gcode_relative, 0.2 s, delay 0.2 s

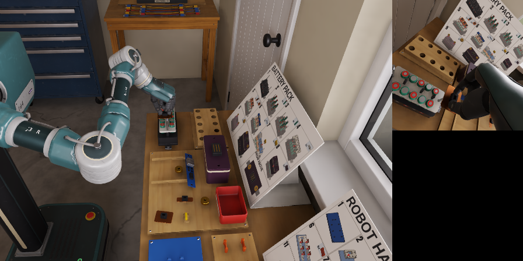R 517 63 143, -1 1 -100, 100 0 -1, 5, tips 15 34 125, 16 62 126, 7 45 64, -10 42 58, -22 42 52. Camera 563 -749 758, 6 75 -65, 100 -6 2

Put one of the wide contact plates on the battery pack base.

G91 G1 X0.7 Y29.8 Z-0.6 A0.0 B0.0 C0.0 S0.0
